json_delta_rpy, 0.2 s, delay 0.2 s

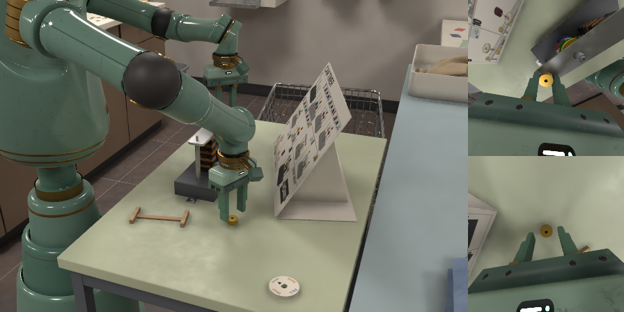R 413 -317 36, 0 0 -100, -83 -55 0, 46. L 464 -3 166, 0 0 -100, -99 -11 0, 26. Base. Camera 189 -1278 662, 20 87 -44, 97 -23 0

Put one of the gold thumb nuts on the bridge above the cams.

{"left": {"position": {"x": -0.3, "y": -0.4, "z": -0.5}, "rotation": {"roll": 0.0, "pitch": 0.0, "yaw": -0.2}, "grip": 0.37}}
